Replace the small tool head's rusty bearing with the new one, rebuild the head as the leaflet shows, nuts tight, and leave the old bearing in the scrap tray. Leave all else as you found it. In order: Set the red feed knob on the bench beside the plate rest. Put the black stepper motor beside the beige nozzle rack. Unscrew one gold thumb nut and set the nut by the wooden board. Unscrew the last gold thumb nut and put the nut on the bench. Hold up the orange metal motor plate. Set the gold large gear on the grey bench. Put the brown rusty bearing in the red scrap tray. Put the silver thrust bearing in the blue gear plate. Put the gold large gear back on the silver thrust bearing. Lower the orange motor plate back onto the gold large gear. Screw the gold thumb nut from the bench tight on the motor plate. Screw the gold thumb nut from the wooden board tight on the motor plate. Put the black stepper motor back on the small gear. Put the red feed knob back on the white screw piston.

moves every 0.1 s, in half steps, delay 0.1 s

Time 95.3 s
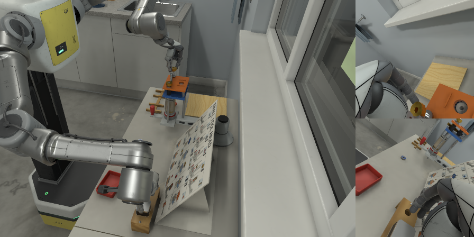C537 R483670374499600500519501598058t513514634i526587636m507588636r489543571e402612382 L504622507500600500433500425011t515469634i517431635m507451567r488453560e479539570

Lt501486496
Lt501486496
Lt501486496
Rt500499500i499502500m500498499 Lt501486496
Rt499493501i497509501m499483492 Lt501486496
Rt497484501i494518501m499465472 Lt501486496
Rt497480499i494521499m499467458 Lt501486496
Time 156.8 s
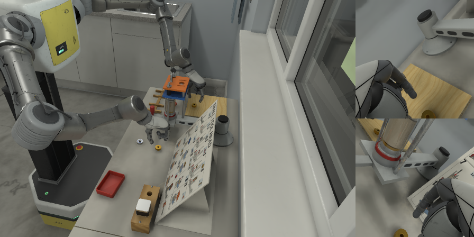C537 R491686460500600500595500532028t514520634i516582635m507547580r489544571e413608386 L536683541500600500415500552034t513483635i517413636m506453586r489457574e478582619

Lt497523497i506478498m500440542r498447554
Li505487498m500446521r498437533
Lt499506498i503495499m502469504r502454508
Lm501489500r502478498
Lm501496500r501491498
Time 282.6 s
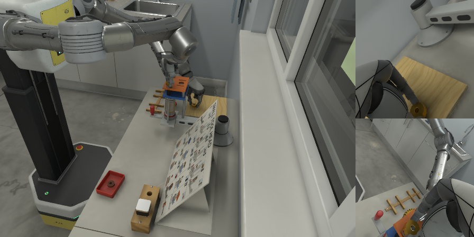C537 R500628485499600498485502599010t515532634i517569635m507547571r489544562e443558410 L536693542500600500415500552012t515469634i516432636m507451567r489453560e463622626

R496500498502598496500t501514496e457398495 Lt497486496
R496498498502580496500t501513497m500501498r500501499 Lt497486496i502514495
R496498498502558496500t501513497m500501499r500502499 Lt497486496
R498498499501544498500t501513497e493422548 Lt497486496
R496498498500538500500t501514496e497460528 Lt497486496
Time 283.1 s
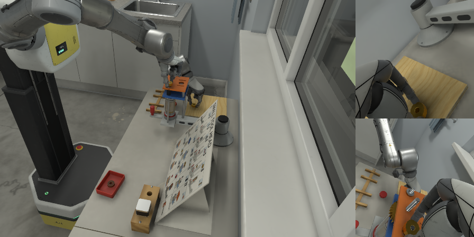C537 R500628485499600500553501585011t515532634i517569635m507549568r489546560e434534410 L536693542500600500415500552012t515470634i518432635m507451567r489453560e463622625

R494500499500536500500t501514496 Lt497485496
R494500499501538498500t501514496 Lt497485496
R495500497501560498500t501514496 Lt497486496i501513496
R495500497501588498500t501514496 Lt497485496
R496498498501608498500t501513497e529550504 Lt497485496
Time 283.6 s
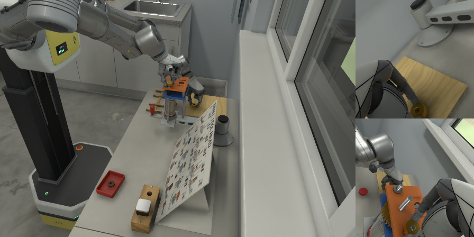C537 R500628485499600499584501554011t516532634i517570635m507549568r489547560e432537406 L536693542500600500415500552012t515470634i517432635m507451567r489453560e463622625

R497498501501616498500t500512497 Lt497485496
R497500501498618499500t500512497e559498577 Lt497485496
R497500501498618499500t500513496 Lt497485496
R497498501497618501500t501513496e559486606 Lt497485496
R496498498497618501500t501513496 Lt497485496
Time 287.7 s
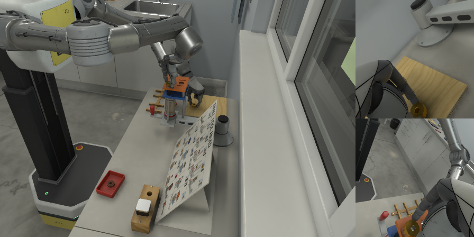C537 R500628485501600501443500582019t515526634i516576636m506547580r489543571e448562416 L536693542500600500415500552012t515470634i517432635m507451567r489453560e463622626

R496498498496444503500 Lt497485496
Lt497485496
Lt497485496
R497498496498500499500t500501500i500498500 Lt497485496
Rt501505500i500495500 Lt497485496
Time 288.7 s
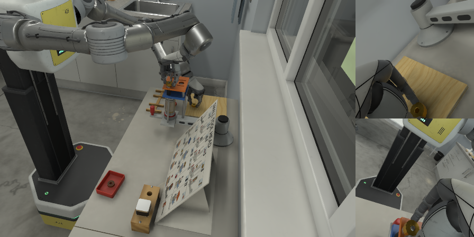C537 R500628485500600500414500551013t515530634i516570636m506547580r489543571e454565426 L536693542500600500415500552012t515470634i517432635m507451567r489453560e463622626

Rt501514497i502488496m500500496r500500497 Lt497485496
Rt501515496i502486496 Lt497485496
R496498498500518500500t501514496m500500497r500500497 Lt497485496
R496498498500542500500t501514496i502486496m500500497r500500497 Lt497485496
R496498498501574498500t501514496m500500497r500500497e469486443 Lt497485496
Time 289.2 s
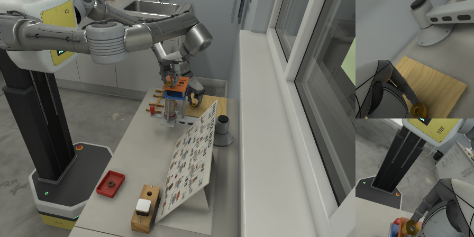C537 R500628485500600499417500555011t515531634i517569635m506547576r489543568e454565425 L536693542500600500415500552012t515470634i517432635m507451567r489453560e463622626

R496498498501600498500t501514496m500500497r500500497 Lt497485496
R495498497501614498500t501514496m500500497r500501497e443460420 Lt497485496
R497498496501616498500t501514496m500500497r500501497 Lt497485496
R497498496503610499500t501514496m500500497e442430451 Lt497485496
R496500498504602497500t501513497m500501497r500501498 Lt497485496
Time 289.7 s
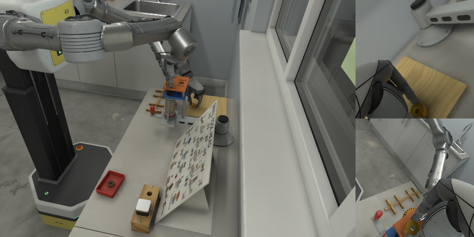C537 R500629485499600498486502599010t515532634i517569635m507547571r489544563e442556408 L536693542500600500415500552012t515470634i517432635m507451567r489453560e463622626

R496498498502588496500t501513497 Lt497485496
R496498500502564496500t501513497m500501498r500501499e481400535 Lt497485496
R498498499501546498500t501513497r500502499 Lt497485496
R497498496501538498500t501514496e495434547 Lt497485496
R495498497500536500500t501514496 Lt497485496
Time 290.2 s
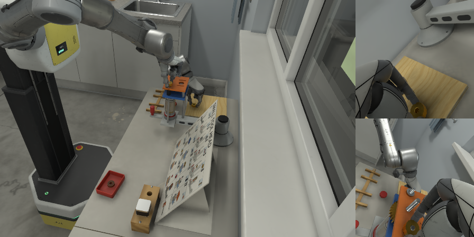C537 R500629485499600500553501585011t515531634i517569635m507548568r489546561e434532412 L536693542500600500415500552012t515470634i517432635m507451567r489453560e463622625

R494500499500534500500t501514496 Lt497485496
R494500499501540498500t501513496 Lt497485496
R495500497501566498500t501513496 Lt497485496
R496500498501596498500t501513497e518570475 Lt497485496
R496498500501612498500t500512497 Lt497485496
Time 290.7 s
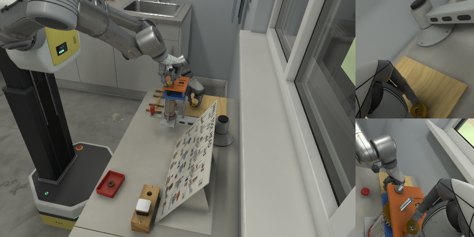C537 R500629485499600500582501558011t516532634i516570635m507548567r489547560e432538406 L536693542500600500415500552012t515470634i517432635m507451567r489453560e463622626

R497498501499618497500t500512497e551512554 Lt497485496
R497498501498618499500t501512497 Lt497485496
R497498501498618499500t501512497e561488598 Lt497485496
R497498501497618501500t501513496 Lt497485496
R496498500496616500500t501513496e552494607 Lt497485496
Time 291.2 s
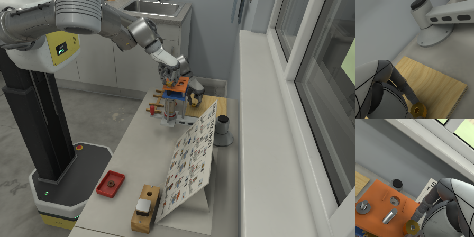C537 R500629485500600502592501460011t515532634i517569635m507548567r489547560e443541418 L536693542500600500415500552012t515470634i517432635m507451567r489453560e463622625

R496498500495604502500t501514496e541496597 Lt497485496
R496498500496586503500t501511497i502489497e528492583 Lt497485496
R496498500497552501500t500504499i500496499 Lt497485496
R496498500497520501500t500499500i500501500 Lt497485496
Lt497485496
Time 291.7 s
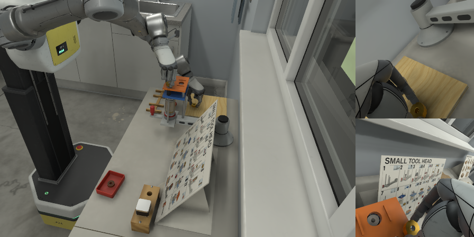C537 R500629485501600501534501406012t515531634i517569635m507548567r489547560e452539439 L536693542500600500415500552012t515470634i517432635m507451567r489453560e463622625

Rt500499500 Lt497485496
Rt500499500i500501500 Lt497485496
Rt500497500i500502500 Lt497485496
Rt499495500i500506500m500499503r500499503 Lt497485496
Rm500498507r500499505 Lt497485496
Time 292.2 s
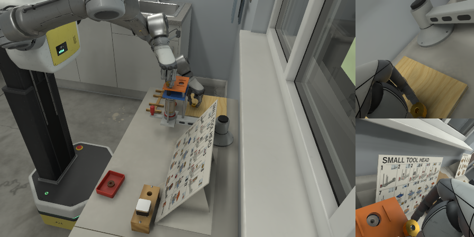C537 R500629485500600500533500406016t515528634i517572636m507548567r489547560e452539440 L536693542500600500415500552012t515470634i517432635m507451567r489453560e463622625

Rm500498508r500499506 Lt497485496
R496496498m500500507r500499506 Lt497485496
R496486498m500501506r500498505 Lt497485496
R498472499i499499500r500498504 Lt497485496
R498458499 Lt497485496
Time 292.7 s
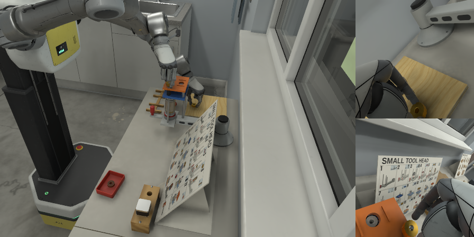C537 R500627485500600500533500406021t514525634i517577636m507547578r489544569e452539440 L536693542500600500415500552012t515470634i517432635m507451567r489453560e463622626

R496450498m500500501 Lt497485496
R496456498r500500501 Lt497485496
R496466498 Lt497485496
R499482497 Lt497485496
Lt497485496
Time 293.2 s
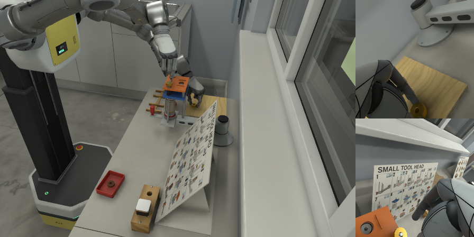C537 R500617485500600500533500406021t514525634i516577636m507547580r489544571e449533439 L536693542500600500415500552012t515470634i517432635m507451567r489453560e463622625

Lt497485496
R496498498 Lt497485496
Lt497485496
Rt499497501i501504501m500500504 Lt497485496
Rt498487502i501515502m499502519 Lt497485496
Rt496476501i503525501m498523543 Lt497485496
Rt496471498i506526498m497555548 Lt497485496
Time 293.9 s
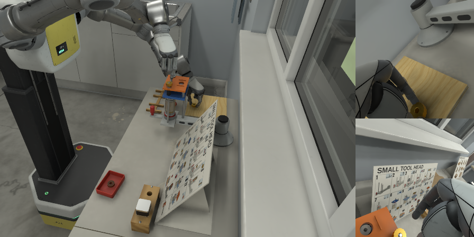C537 R500617485500600500533500406029t513520635i517583637m507546587r489544571e449533439 L536693542500600500415500552012t515470634i517432635m507451567r489453560e463622625

Rt497478497i506519497m500555532 Lt497485496
Ri506511498m502542511 Lt497485496
Rm503519501 Lt497485496
Lt497485496
Rt500503501i501497501m500499500 L498496499t497485496
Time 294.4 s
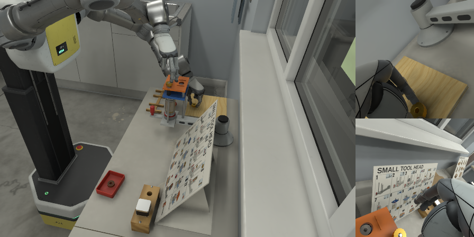C537 R500617485500600500533500406104t509490633i525613635m506610636r489544571e449533439 L536693542500600500415500552012t515470634i517432635m507451567r489453560e463622625

R496498486500494500500t501507501i500494501m500493500 L498480499500496500500t497485496
R493498474500486500500t502510501i500491501m500490500 L498460499500492500500t497485496
R489498456500478500500t502510500i500490500m500489500e479496450 L496434498500482500500t497485496
R489496440501470498500t502509500i500491500m500489500e468494433 L495414497502472501500t497485496
R488496433503464499500t501509500i500491500m500489500 L489402494502466501500t497485496
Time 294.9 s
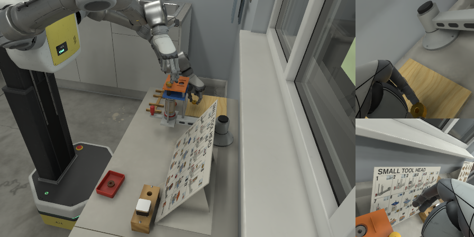C537 R499617480500600500542500409086t510500634i525602636m507602635r489544571e446532433 L536686542500600499411500546012t515470634i517432635m507451567r489453560e464620627

R487496430502462501500t502510500i500491500m500490500 L482400491502464501500t497485496
R487498430500462500500t501508500i500491500m500495500 L477402488501462498500t497485496
R489500431500462500500t500503500i500498500m500497500 L474400489501462498500t497485496e525470479
R488504433500462500500t500502500i500498500 L473402488502464501500t497485496e529466475
R488508433501462498500t500502500m500497500 L473400488502464501500t497485495e531468467
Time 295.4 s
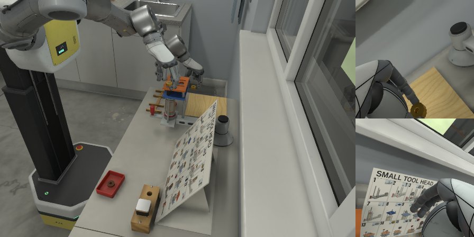C537 R497616463500600500569500428061t512512634i525589636m507589636r489544571e433533411 L532662540501600499401501516012t515470634i517432635m507451567r489453560e467614626

R488512433501462498500t500499500i500501500m500499500 L473402488502462501500t497485495e532470461
R487516434500464500500t500501500i500498500 L473400488502462501500t497485496e535464455
R488520437500464500500t500505499i500498499m500498499r500500499 L472404485503462504500t497485496e536462449
R487524439501462498500t500501500i500501500m500501500r500499500 L470410480503464504500t497485496e540440446
R488526437501462498500i500500499m500501500r500499500 L466420471502464501500t497485496e541422445
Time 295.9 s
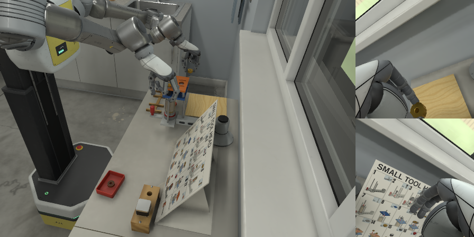C537 R494620446499600500590500456057t513514634i525588636m507587635r489544571e417539392 L525637537501600499402500482012t515470634i517432635m507451567r489453560e475605617

R488528437503462499500r500500501 L463432462502462501500t497485496e540412437
R487528439502462501500i500499500 L459448449502462501500t497485496e537402431
R487530439500464500500 L458462439502462501500t497485496
R489530440501464498500 L453474430502462501500t497485496
R489530440503462499500 L451486422501462503500t497485496e516386393
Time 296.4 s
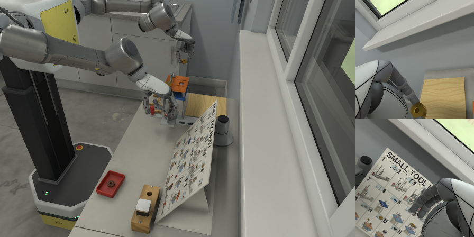C537 R492628430499600500599501489058t513514634i525588635m507588635r489543572e400545381 L516622526501600499413501451012t515470634i517432635m507451567r489453560e484583602

R489526440501462498500 L451490422501464503500t497485496e507404393
R488528442500462500500 L454494428501468503500t497485496e499430395
R488528442500462500500 L467504451499476502500t497485496e497462421
R490528442500462500500e497494501 L483512477500482500500t497485496e497482455
R490528442500464500500e501504498 L495510497t497485496e499496481
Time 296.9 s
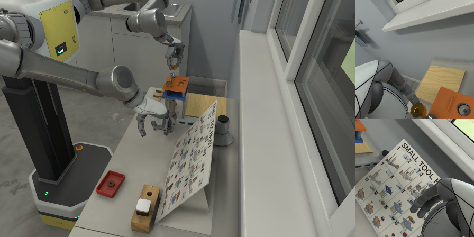C537 R489636414500600500597500524058t513514634i525588636m507588635r489543572e391546377 L505621507500600500431500427012t515470634i517432635m507451567r489453560e486562577

R490528442500464500500e506512497 Lt497485496e498498492
R488528442497462501500 Lt497485496
R487528443497460501500 L497498501t497485496
R487528443500460500500 Lt497485496
R487528443500460500500 Lt497485496
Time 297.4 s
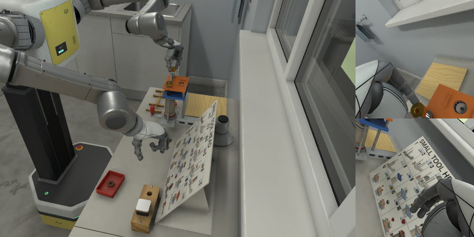C537 R487644397500600500584500554058t513514634i525588636m507588635r489543572e390551376 L504622506500600500434500425012t515470634i517432635m507451567r489453560e485561574

R488528446499462502500 Lt497485496
R488528446499462502500 Lt497485496
R489528444500462500500 Lt497485496
R488530446500462500500e546546507 Lt497485496
R490532454499464502500 Lt497485496
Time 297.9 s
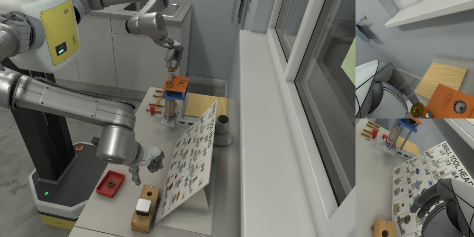C537 R484652382500600500560500580058t513514634i525588636m507588635r489543572e394564374 L504622506500600500434500425012t515470634i517432635m507451567r489453560e485561575

R494534465499466502500 Lt497485496
R493538478499468502500 Lt497485496
R495540488498472499500 Lt497485496
R497540496498474499500 Lt497485496
R497540501497476501500 Lt497485496
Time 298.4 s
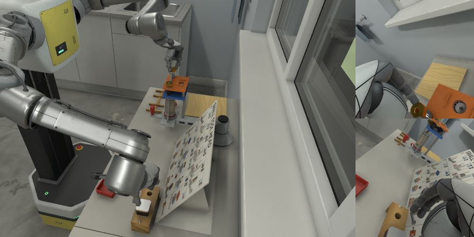C537 R482662373500600501534499594058t513514634i525588636m507588635r489543572e404574376 L504622506500600500434500425012t515470634i517432635m507451567r489453560e485561575

R498534504499480502500 Lt497485496
R498524504500484500500 Lt497485496
R496514503 Lt497485496
L496498503t497485496
R499496502 Lt497485496
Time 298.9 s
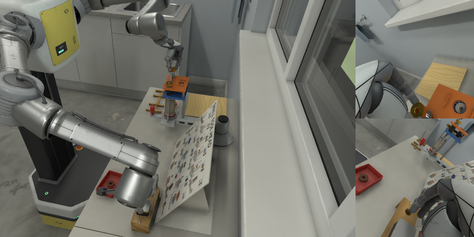C537 R482671373500600501519499598058t513514634i525588636m507588635r489543572e410582379 L504622506500600500434500425012t515470634i517432635m507451567r489453560e485561575

Lt497485496
Lt497485496
Lt497485496
R500496504 L498498504t497485496
R499496506 L497498505t497485495
R499496506 Lt497485495
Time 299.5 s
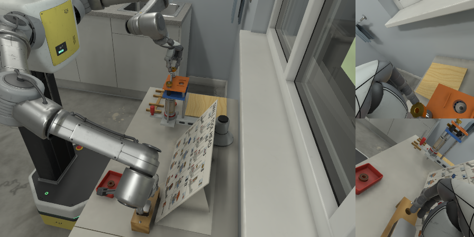C537 R483670373500600500519500598058t513514634i525588636m507588635r489543572e410582380 L504622506500600501434500425012t515470634i517432635m507451567r489453560e485561575

Lt497485496
Lt497485496
L499498502t497485496
L499500502t497485496
L501504503t497485496e499496497
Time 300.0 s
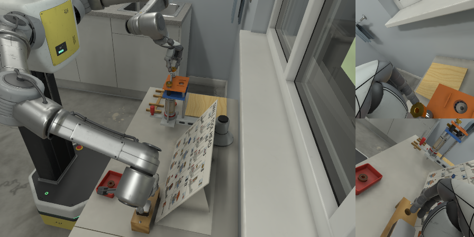C537 R483670374500600500519500598058t513514634i525588636m507588635r489543572e410582380 L504622506500600501434500425012t515470634i517432635m507451567r489453560e485561575

L500506504t497485496e498490499
L500506504t497485496e497486496
L498508504t497485496e498488492
L499508502498498499500t497485496e498488492
L499508502t497485496e498490492
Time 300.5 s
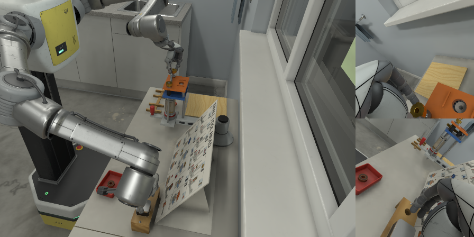C537 R483670374500600500519500598058t513514634i525588636m507588635r489543572e410582380 L504625507500600501434500425012t515469634i517432635m507451567r489453560e485558574

L498508504t497485496e497486494
L498508504t497485496e497488489
L498506504t497485496e497486494
L496506503499500502500t497485496e498492492
Lt497485496e498496495
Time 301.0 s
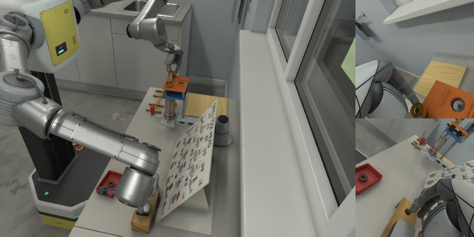C537 R483670374500600500519500598058t513514634i525588636m507588635r489543572e410582379 L505627507500600500435500424012t515470634i517432635m507451567r489453560e484554573

Re512502507 Lt496485496
L499498502t496486496
Lt496485496
Lt496485496
Lt496485496
Lt496485496
Lt496485496
L496500503t496485496
L495500502501502498500t496485496e498496495
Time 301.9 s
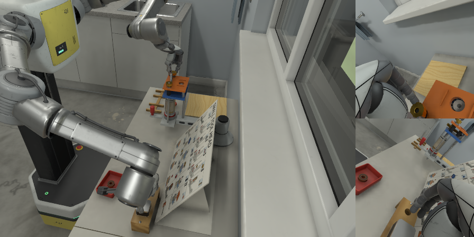C537 R483670374500600500519500598058t513514634i525588636m507588635r489543572e411582380 L505627507500600500435500424012t515469634i517432635m507451567r489453560e484553573

L495500502501516498500t496485496i502514496e494478494
L495500502500536500500t496486496
L496500503500564500500t496486496e498486542
L496500503499592502500t496487496
L495500504499610502500t496487496e500518602
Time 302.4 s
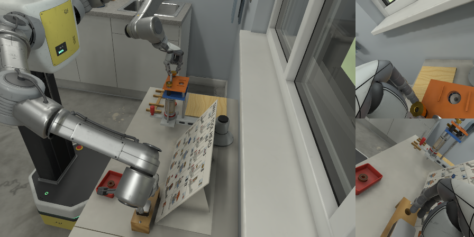C537 R483670373500600501519500598058t513514634i525588636m507588635r489543572e411582380 L504627506500600501418501443011t516468634i517431636m507451567r489453560e483549577

L495500504497618501500t496487496
L496500503497618501500t496487496
L496500503497618501500t496487496e480514610
L495500504497618501500t496487496
L495502504497618501500t496487496e475490568
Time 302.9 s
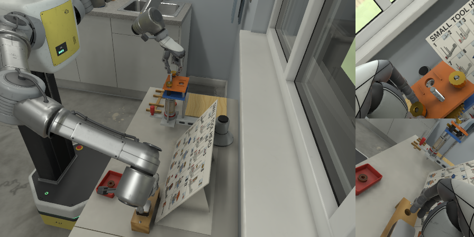C537 R483670374500600500519500598058t513514634i525588636m507588635r489543572e411582380 L504627506500600501408499539011t516468634i516431636m507451567r489453560e481552603

L495502504496608503500t496488496
L497500505496588503500t496488496
L498500504497572501500t496488496
L500500504498566499500t496488496e503488481
L498500504500570500500t496487496i503516495e519550494
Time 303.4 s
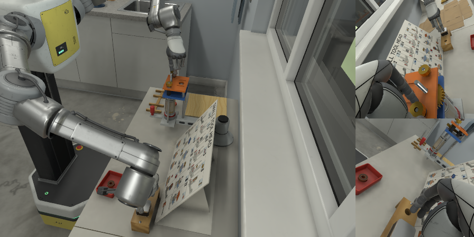C537 R483670373500600500519500598058t513514634i525588636m507588635r489543572e411582380 L504627506500600501472500596011t516468633i516431636m507451567r489453560e476544611

L498500504501574503500t496487496e530600498
L498500504501580503500t495486496
L498500504501594503500t496486497i502515496
L496500503502610501500t496486497
L496500503501616503500t496486496e532554393
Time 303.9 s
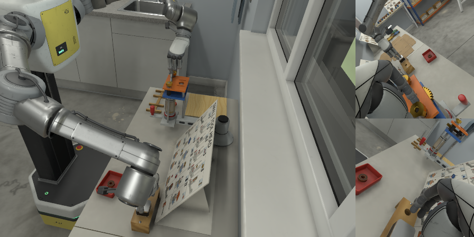C537 R483670374500600500519500598058t513514634i525588636m507588635r489543572e411582380 L504627507501600500540500592011t515469633i517431636m507451567r489453560e481561607

L497500501502614501500t496486496
L499500502502602501500t496485496e513518389
L498500504504584500500t497489497i501510497e507504402
L498500504504550500500t499496499i500503499
L499500502503520499500t500501500i500499500
